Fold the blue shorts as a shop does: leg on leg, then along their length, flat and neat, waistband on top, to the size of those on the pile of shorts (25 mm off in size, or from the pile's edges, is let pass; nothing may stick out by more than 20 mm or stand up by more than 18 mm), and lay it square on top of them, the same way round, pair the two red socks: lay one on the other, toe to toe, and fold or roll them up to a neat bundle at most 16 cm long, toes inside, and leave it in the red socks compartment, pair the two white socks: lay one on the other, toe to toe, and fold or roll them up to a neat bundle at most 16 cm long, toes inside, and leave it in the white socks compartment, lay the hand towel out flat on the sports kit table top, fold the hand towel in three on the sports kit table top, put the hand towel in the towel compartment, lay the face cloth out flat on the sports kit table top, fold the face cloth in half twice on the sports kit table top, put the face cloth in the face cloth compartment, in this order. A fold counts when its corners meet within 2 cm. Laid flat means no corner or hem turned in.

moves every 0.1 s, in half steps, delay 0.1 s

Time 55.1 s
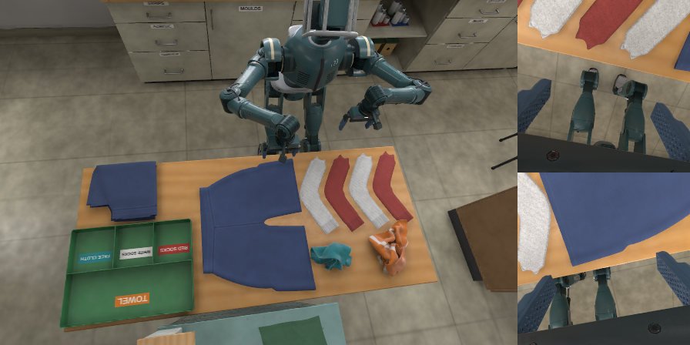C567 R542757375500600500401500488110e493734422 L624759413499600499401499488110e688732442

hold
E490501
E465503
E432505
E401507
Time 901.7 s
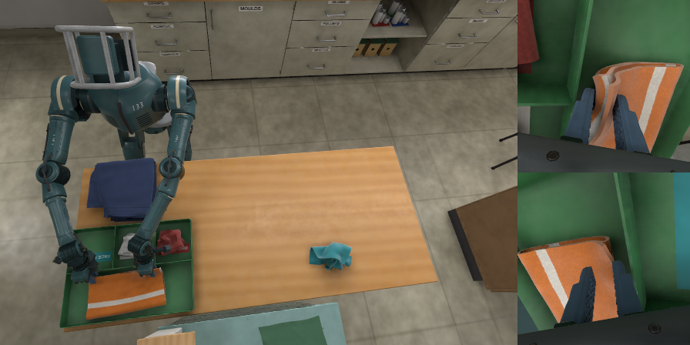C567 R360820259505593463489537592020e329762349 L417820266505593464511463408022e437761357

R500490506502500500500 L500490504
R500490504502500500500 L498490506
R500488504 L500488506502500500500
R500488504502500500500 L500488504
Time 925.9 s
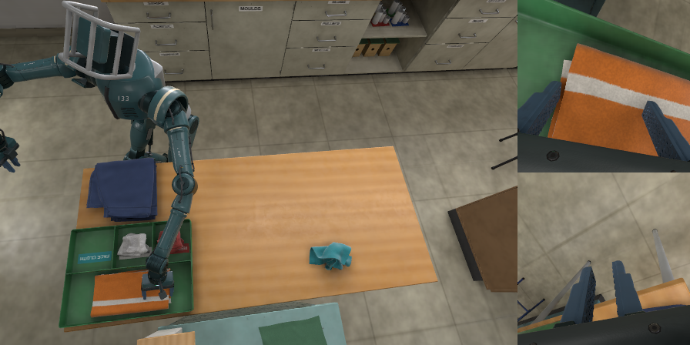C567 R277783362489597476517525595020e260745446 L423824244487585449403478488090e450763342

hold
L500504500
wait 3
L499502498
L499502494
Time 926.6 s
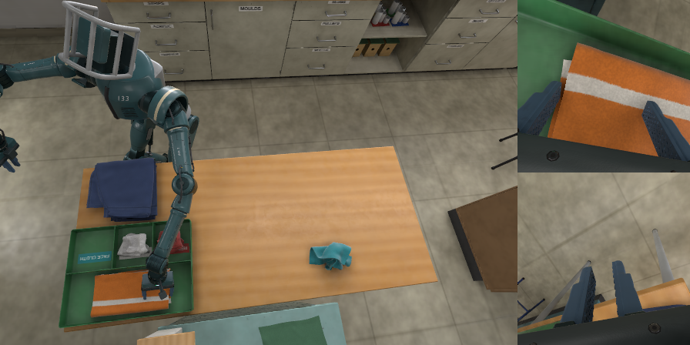C567 R277783362489597476517525595020e260745446 L423825244487585449403478488090e450764342

L500502491
L500502491
hold
hold
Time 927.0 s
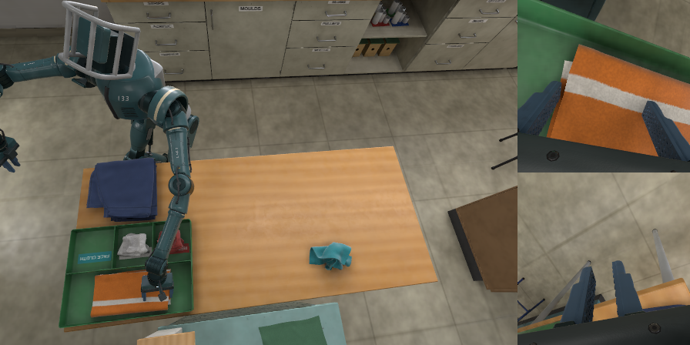C567 R277783362489597476517525595020e260745446 L423825243487585449403479488090e447764342

hold
L499498498
L499494498
hold
hold
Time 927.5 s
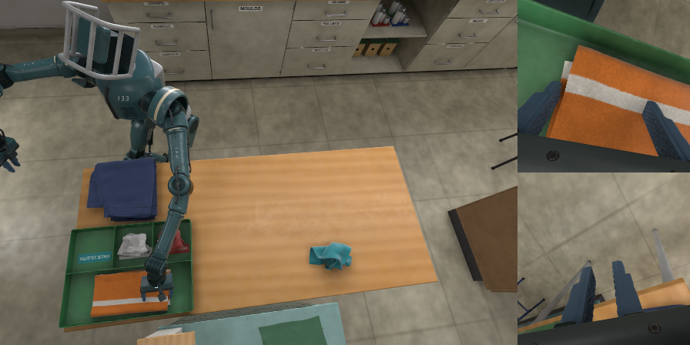C567 R277783362489597477517525595020e260745446 L422824242487585449403479488090e447764342

L500500504
L500500509
L500500512
L500500512
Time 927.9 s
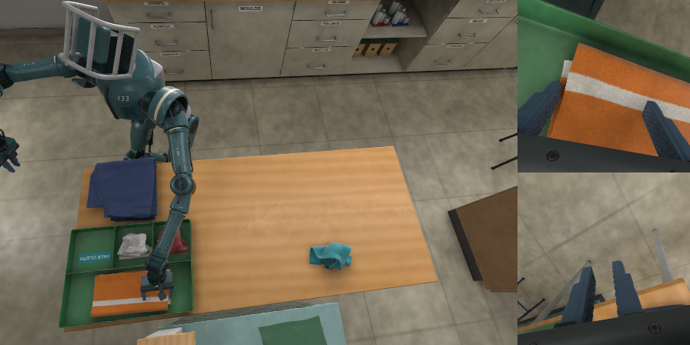C567 R277783362489597477517525595020e260745446 L422824243487585449403478488090e449764342

L499500507
hold
hold
L507496501
L514492501
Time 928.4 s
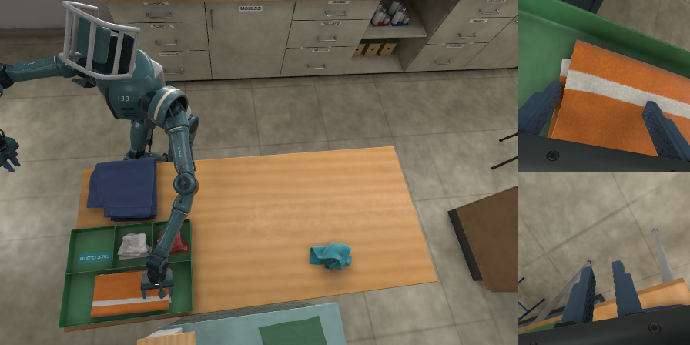C567 R277783362489597476517525595020e260745446 L422824245487585449403478488090e452763343

L515486506
L509482509
L505476509
L502474508
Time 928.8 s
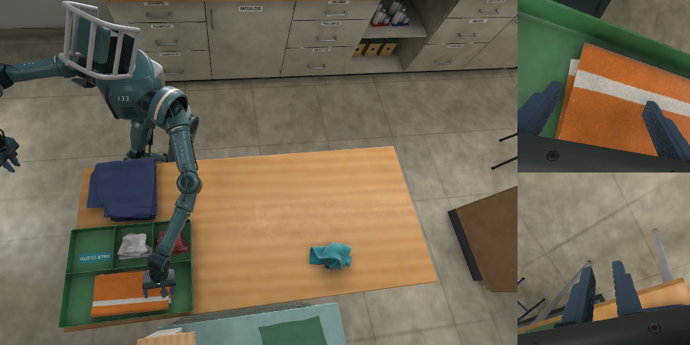C567 R277783362489597476517525595020e260745446 L425821246487585449403478488090e456762343

L500482504
L499492503
hold
hold
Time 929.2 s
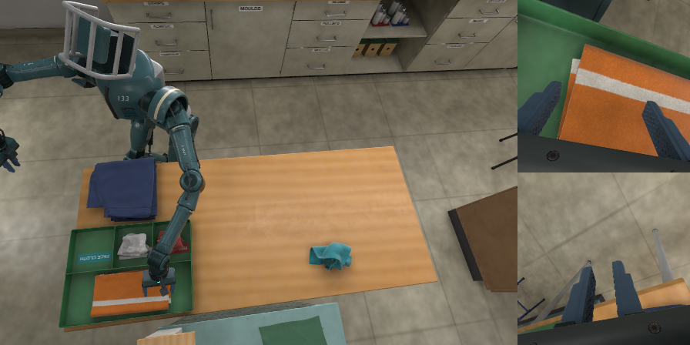C567 R277783362489597476517525595020e260745446 L425818247487585449403478488090e458760344

L501500511510502497460
L501502522519504492460
L500500530526504488460
L500502537532504487460
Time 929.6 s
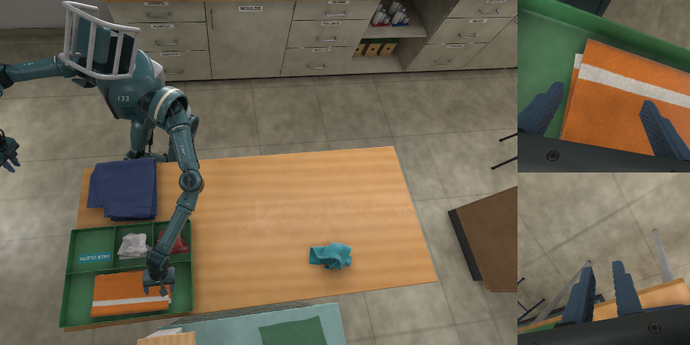C567 R277783362489597477517525595020e260745446 L425818249489589455402481488079e457759344

L500504537534504486460
L499510535533502485460
L499510528527502487460
L497508520519502492460
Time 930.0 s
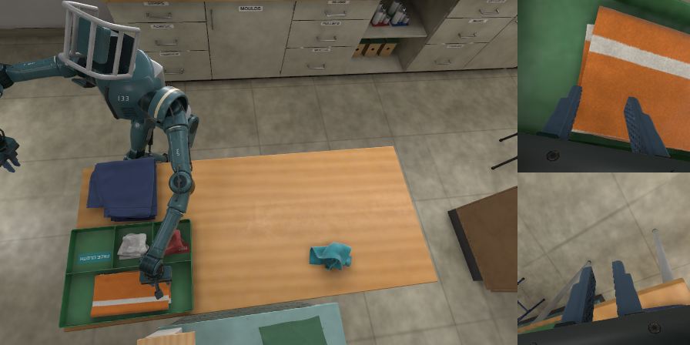C567 R277783362489597477517525595020e260745446 L425819257497597477401494488043e447758341

L500506512509500495466
hold
L502500499502500499500
L500500500
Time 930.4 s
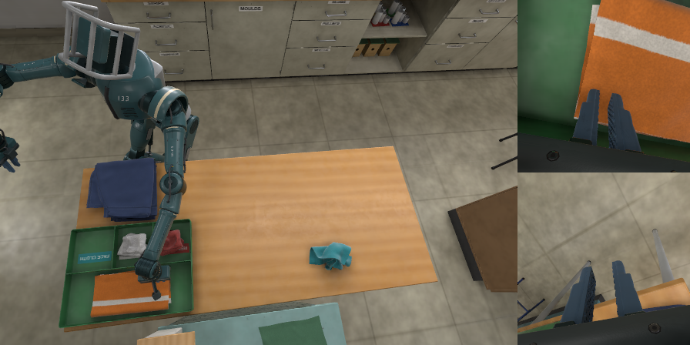C567 R277783362489597476517525595020e260745446 L425820259501599485401499488007e441758340

hold
hold
hold
hold
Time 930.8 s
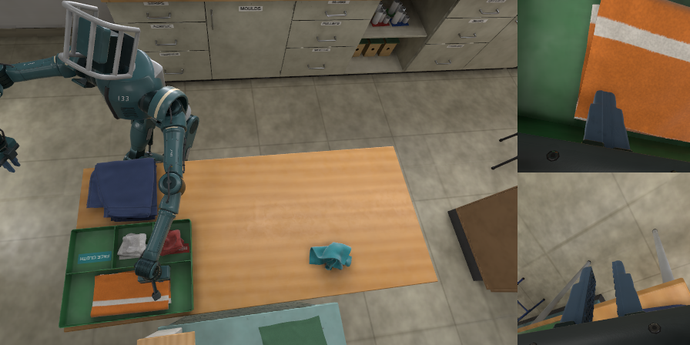C567 R277783362489597476517525595020e260745446 L425820259501599486401499488000e440758340

L501506497
L503514496
L500518496
L500516496
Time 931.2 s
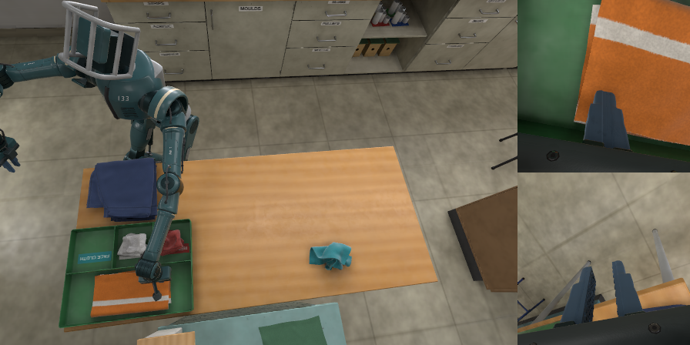C567 R277783362489597477517525595020e260745446 L425822259501599486401500488000e438759340

L500516496
L504518498e451510502
L502512499e466506505
hold
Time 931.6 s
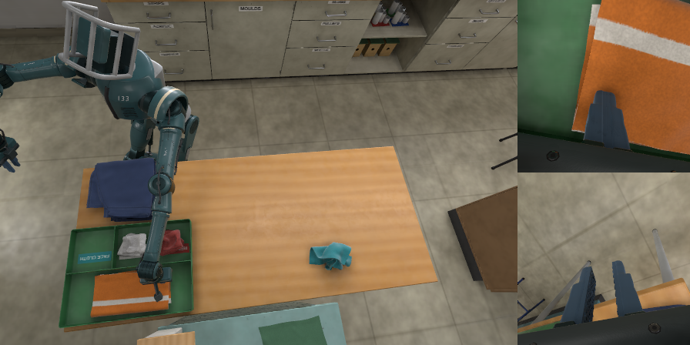C567 R277783362489597477517525595020e260745446 L426825258501599486401499488000e429761340

L500500500
hold
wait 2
L500502500
hold
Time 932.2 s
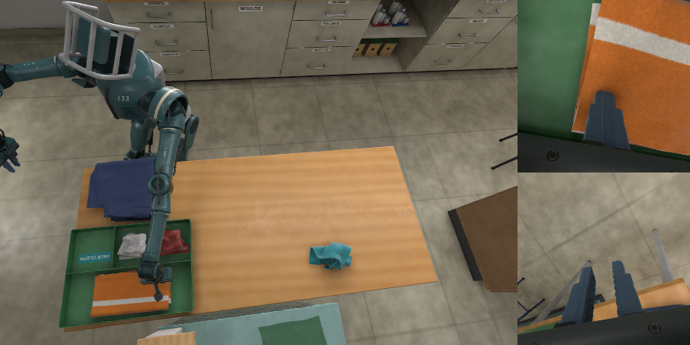C567 R277783362489597476517525595020e260745446 L426825258501599486401500488000e428761340

L500502500
L500502500
hold
L500502500
L500502500
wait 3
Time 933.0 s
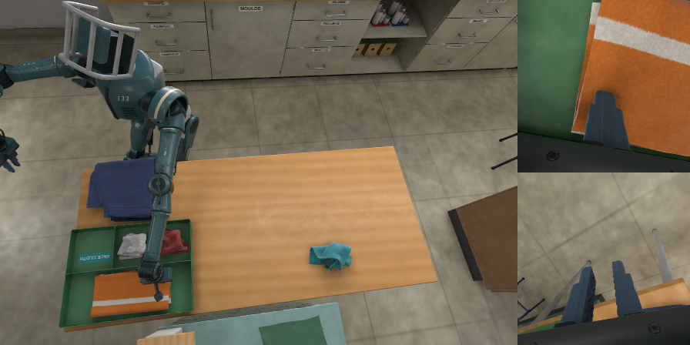C567 R277783362489597476517525595020e260745446 L426826258501599486401500488000e429761340

L499502503
hold
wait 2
L500502500
hold
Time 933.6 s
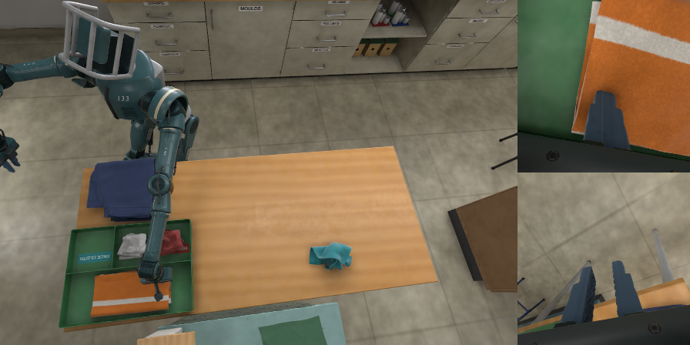C567 R277783362489597476517525595020e260745446 L426826259501599486401500488000e428761340

hold
hold
L499500494497498499500e530498500
L499500498495498498500e582502503
L502504512496498500500
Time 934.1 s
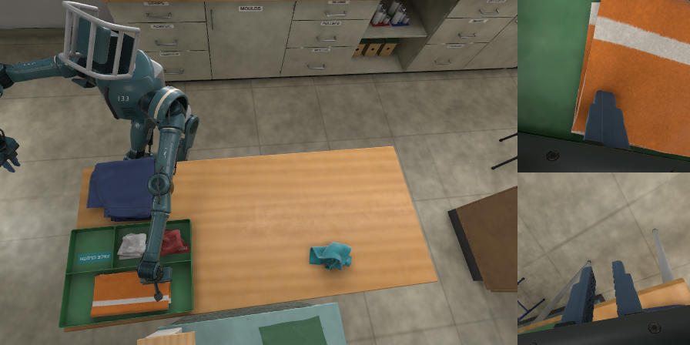C567 R277783362489597476517525595020e260745446 L425826258501599485401500488000e430761340

L501498511494498501500
L500502509493498499500
L498502505493498499500
L499502507496498500500
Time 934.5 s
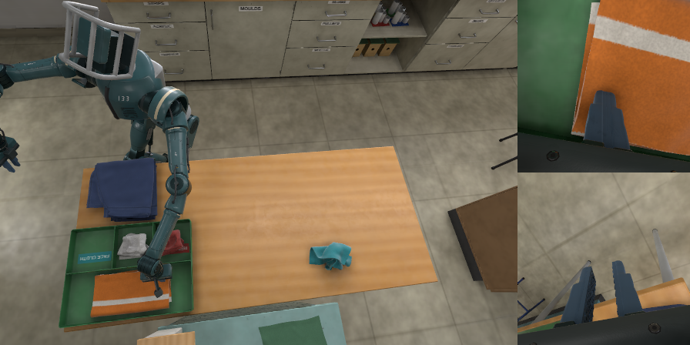C567 R277783362489597476517525595020e260745446 L425826260502598480401500487000e446762341

L499502507496498500500
L498500505496498500500
hold
hold
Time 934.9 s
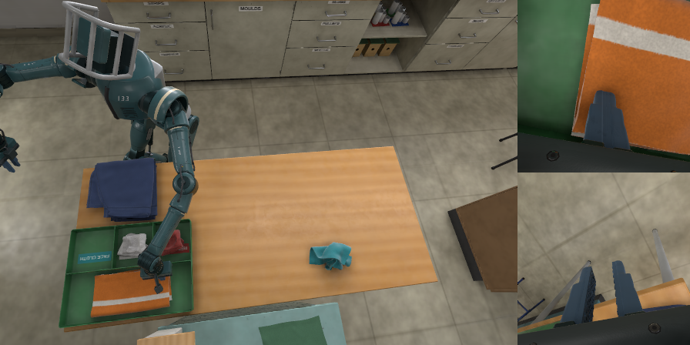C567 R277783362489597476517525595020e260745446 L425826261503597477401499485000e452761342

hold
L499486498504500500500
L499470498510500501500
L498460496510498501500
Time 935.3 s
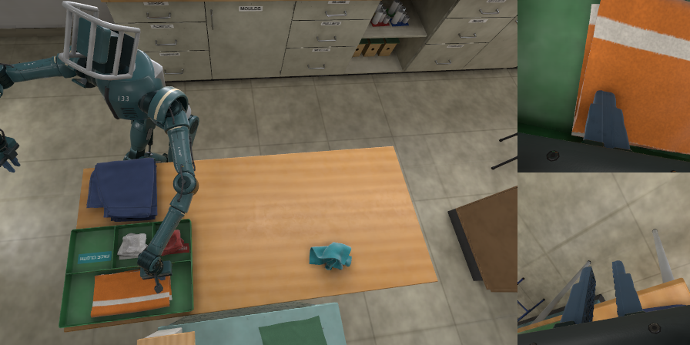C567 R277783362489597477517525595020e260745446 L425825261503597478401499485000e451761342

L498460496507496501500
L496460493507494501500
L495462491507496501500
L495478496
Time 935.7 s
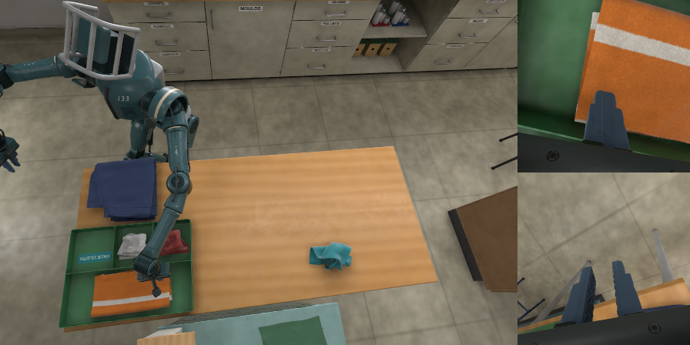C567 R277783362489597476517525595020e260745446 L425817260502599484402500482000e445757340

L499492498500498500500
L502500499500498500500
hold
hold
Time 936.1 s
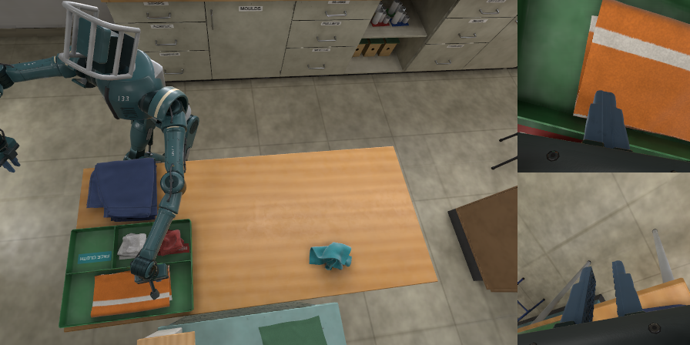C567 R277783362489597476517525595020e260745446 L424814260502599486402500481000e441756340

L478496498496502502500
L456494494491504505500
L433490493485506506500
L421490493483506507500
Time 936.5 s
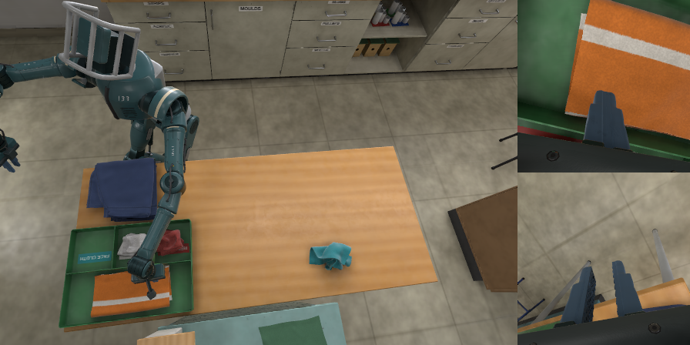C567 R277783362489597476517525595020e260745446 L420813259501599483402498483000e441756340

L417490493483506507500
L415490494484506509500
L415494494484506509500
L413498495481508508500
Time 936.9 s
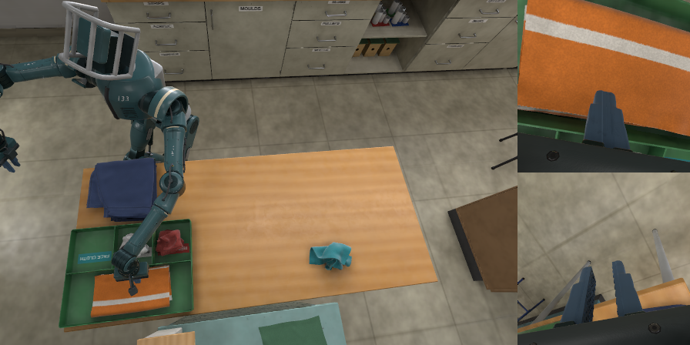C567 R277783362489597477517525595020e260745446 L403811258495596472401491487000e440756340

L410502494481508508500
L408500491483508507500
L408498491483506507500
L413498491481506508500
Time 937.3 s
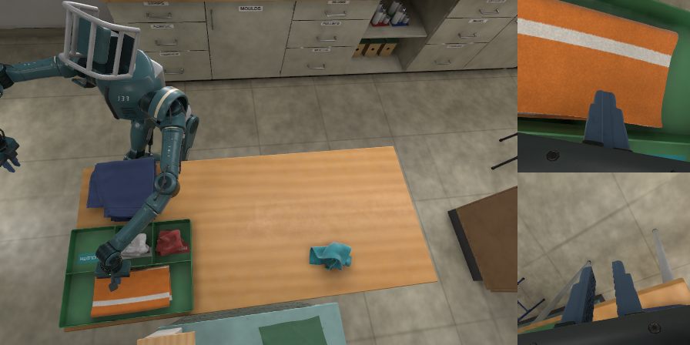C567 R277783362489597477517525595020e260745446 L384811257488591460401484495000e434757339

L423502492483506507500
L434504492486506508500
L449504494489506506500
L461502496490504503500
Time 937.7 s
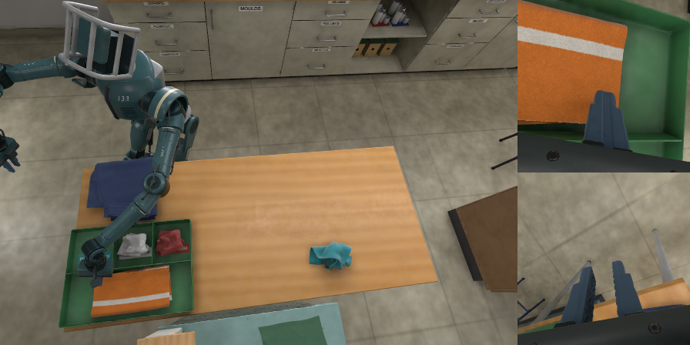C567 R277783362489597477517525595020e260745446 L367811255481585451402479501000e424759340

L477500499
L491500500
hold
hold
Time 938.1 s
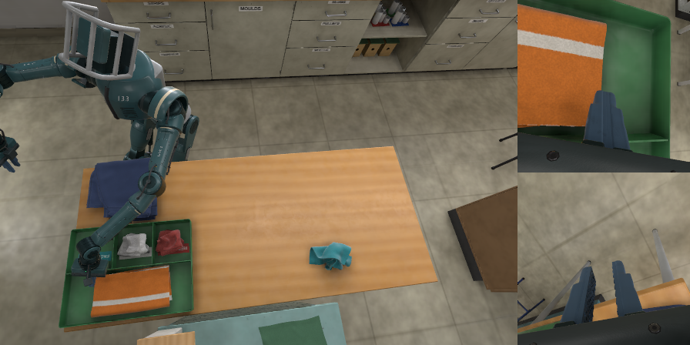C567 R277783362489597476517525595020e260745446 L361811255479582447403478503000e421759341

L498502501
L499506503501500497500
L498508505
L499508507500498496500
L499508507500498496500
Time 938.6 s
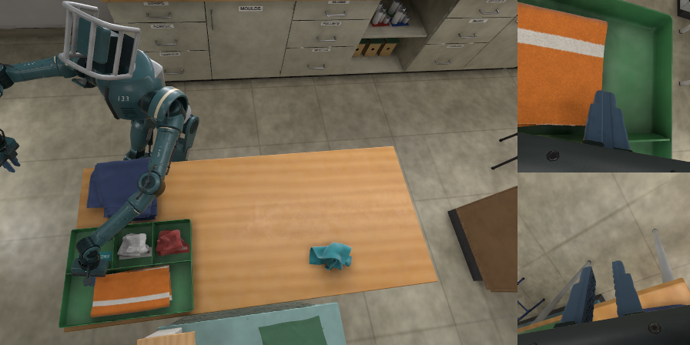C567 R277783362489597477517525595020e260745446 L361812255480583448402479504000e420760341

L497510506500498496500
L497510506502498495500
L498510505502498495500
L498508505500498496500
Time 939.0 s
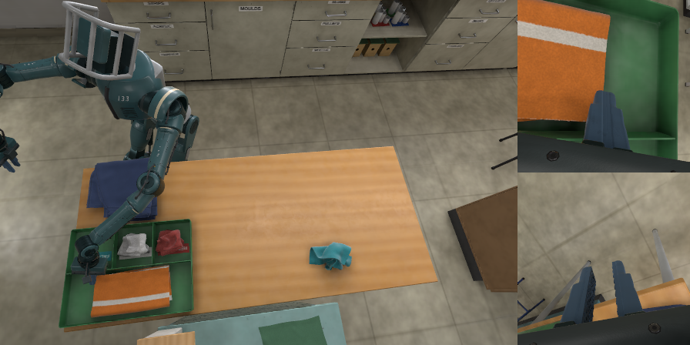C567 R277783362489597477517525595020e260745446 L361814257484584448402482502000e419760341

L498510505500500496500
L497510504500500496500
L497510504500498496500
L499510503500498496500
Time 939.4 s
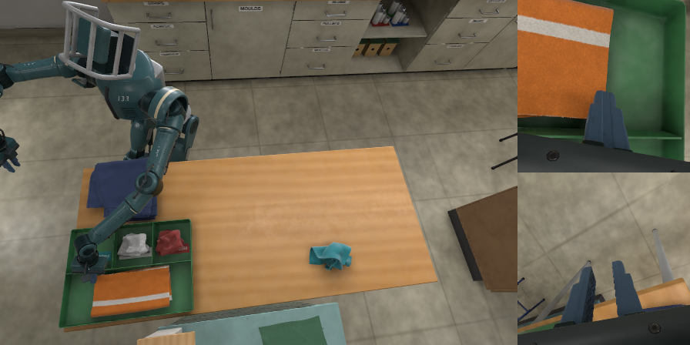C567 R277783362489597477517525595020e260745446 L360816258487584448401486501000e418760341

L499510503500498496500
L499512503500500496500
L497512504500500496500
L499512503
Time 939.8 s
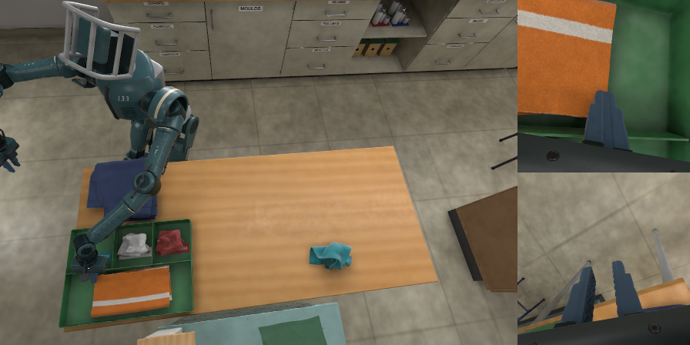C567 R277783362489597477517525595020e260745446 L360818258490584447401489500000e415761342

L500512500
L500512500
L498512501
L498512501
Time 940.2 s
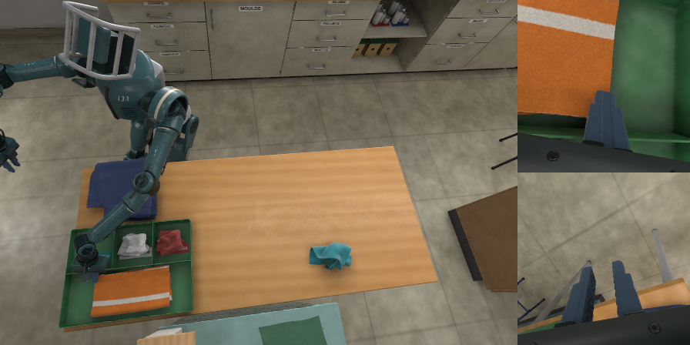C567 R277783362489597477517525595020e260745446 L360821259492585447400490500000e414762342

L500512500
L501512502
L501510502
hold
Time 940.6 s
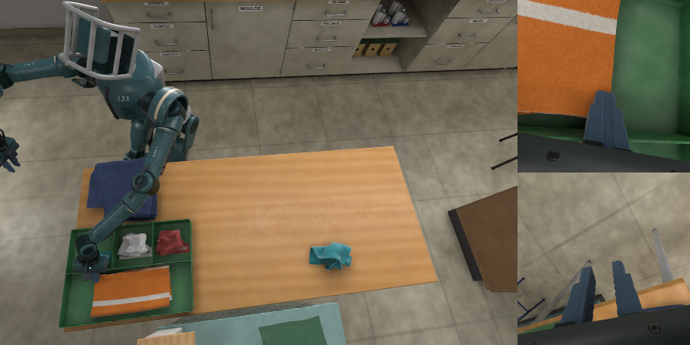C567 R277783362489597477517525595020e260745446 L360823259491584447401490500000e414764343

hold
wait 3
L500504500
L500506500
L500506500
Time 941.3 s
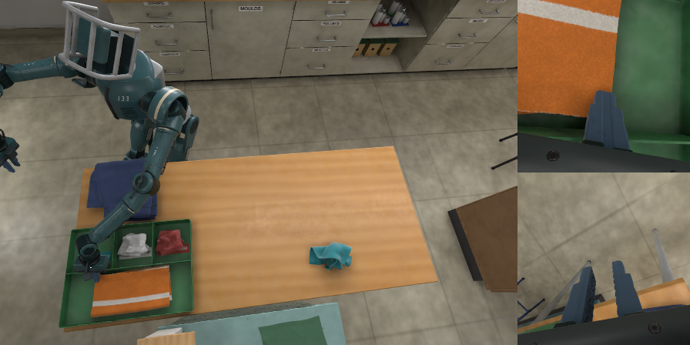C567 R277783362489597476517525595020e260745446 L360824259491584447401490500000e414764343

L499506498
L500506500
L500506500
L502506499
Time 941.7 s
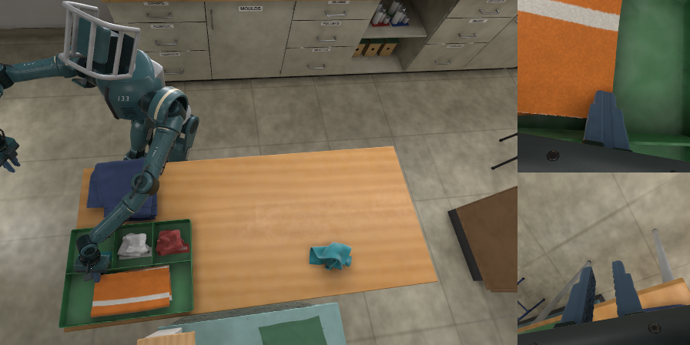C567 R277783362489597476517525595020e260745446 L360825259491584447401490500000e413765343

L500506500
hold
hold
L500506500
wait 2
L500492500
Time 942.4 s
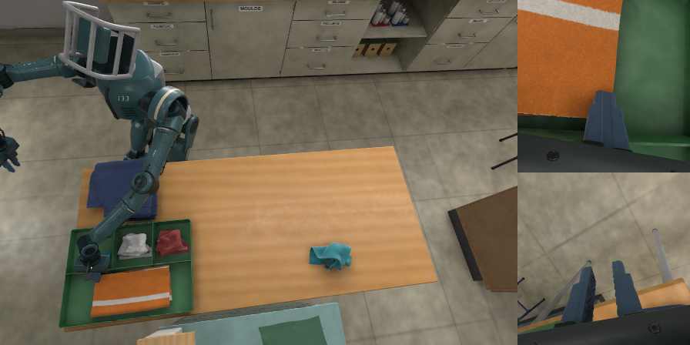C567 R277783362489597476517525595020e260745446 L360826259491584447401490500000e413765343

L502480499
L503466496502500504500
L505456497504502507500
L508448498507504510500
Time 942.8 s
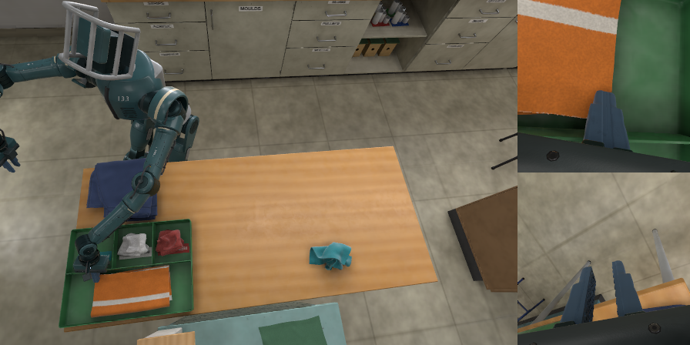C567 R277783362489597477517525595020e260745446 L360822259491585447401489500000e414763342

L512450498508504511500
L510462497507502512500
L505474497505502509500
L502488499
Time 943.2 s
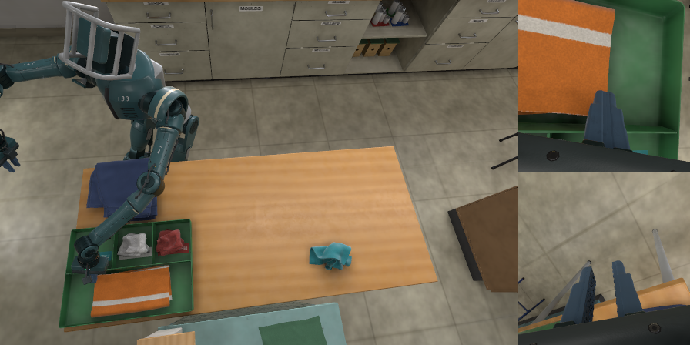C567 R277783362489597476517525595020e260745446 L362812258483586452402481502000e420759341

L500496500501500502500
hold
hold
hold
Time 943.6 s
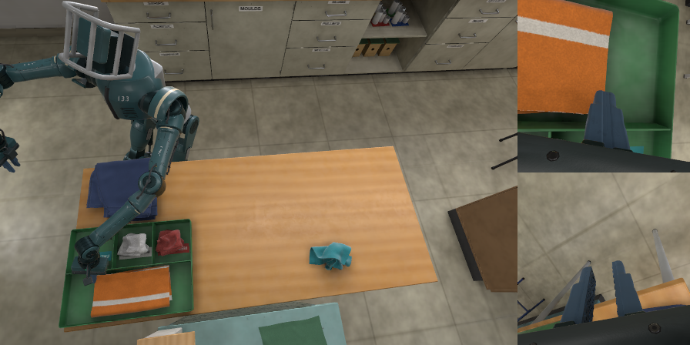C567 R277783362489597476517525595020e260745446 L362811258481586453402479502000e421758340

L521486505504496498530
L544470510505490497500
L566450512507486496500
L574446514509484495500
